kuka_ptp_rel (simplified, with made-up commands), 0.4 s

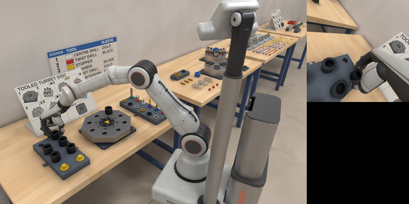R joints -6 37 81 3 31 -25, 804 119 59, -1 -1 -100, 97 25 -1, 40, tips 21 35 177, 34 96 178, 9 96 178, -14 57 94, -30 55 84. Torso joints 449. Base. Camera -131 803 855, 39 -78 -50, -89 -45 1

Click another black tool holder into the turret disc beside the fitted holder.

GRIP(21.8)
SET_thumb({thumb_x 4.0, thumb_y 37.4, thumb_z -14.8})
SET_index({index_x -3.2, index_y -16.1, index_z -5.8})
SET_middle({middle_x -1.2, middle_y -14.1, middle_z -8.1})
SET_ring({ring_x 0.1, ring_y -0.1, ring_z -3.1})
SET_little({little_x 0.5, little_y 0.9, little_z -3.7})
